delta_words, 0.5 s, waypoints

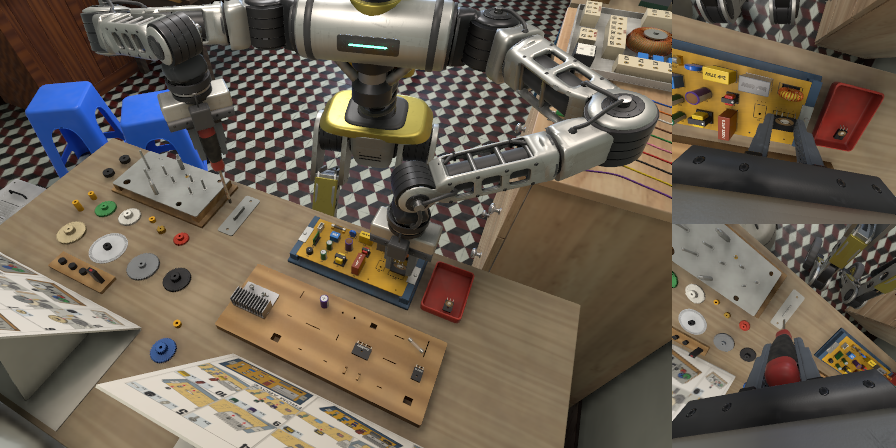R -242 485 584, 0 100 0, 91 0 41, 29. L 105 637 422, 0 100 0, 90 0 -44, 29. Base. Camera 673, -2 77 64, 100 2 0

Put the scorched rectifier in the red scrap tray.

R right 0 close 29 L right 51 up 8 near 16 close 29 B500500500
